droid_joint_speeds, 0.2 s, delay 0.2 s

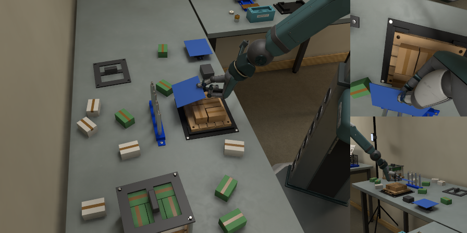R joints 79 17 122 5 -170, 146 -551 103, 8 -95 -30, 8 31 -95, 0, tips 15 41 125, 17 53 126, 7 45 63. Torso joints 523. Base. Camera 887 -334 769, -64 -27 -72, -38 92 -1

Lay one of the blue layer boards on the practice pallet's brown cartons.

[0.01, -0.10, 0.09, 0.00, 0.00, 1.00, 0.000, 0.000, 0.000, 0.000, 0.000, 0.000, 0.000, 0.000, 0.000, 0.000, 0.000, 0.000, -0.01]
